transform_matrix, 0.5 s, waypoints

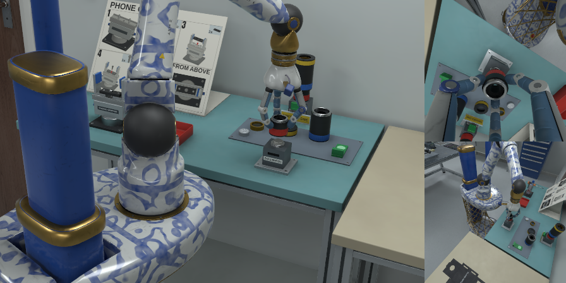R 442 -43 975, -1 -1 -100, -30 96 -1, 40, tips 0 -28 146, 25 14 146, -25 14 146. Base. Camera -692 -869 1619, 65 61 -45, 69 -73 2
matrix: -0.955 -0.295 -0.010 0.442 -0.295 0.955 -0.013 -0.043 0.014 -0.009 -1.000 0.975; gripper: 0.040; thumb: 0.000 -0.028 0.146; index: 0.025 0.014 0.146; middle: -0.025 0.014 0.146
base: 0.000 0.000 0.000

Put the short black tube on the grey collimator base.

matrix: -0.956 -0.293 -0.013 0.443 -0.293 0.956 -0.013 -0.043 0.016 -0.009 -1.000 0.958; gripper: 0.025; thumb: 0.000 -0.017 0.143; index: 0.011 0.006 0.140; middle: -0.012 0.007 0.141
